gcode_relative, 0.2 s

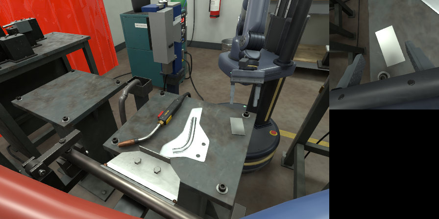R 303 360 102, 28 46 -84, 84 -54 -2, 72. Camera 713 824 526, -17 -77 -62, -96 27 -7

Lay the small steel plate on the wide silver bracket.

G91 G1 X-0.1 Y2.0 Z-5.4 A2.5 B-2.8 C3.6 S72.0
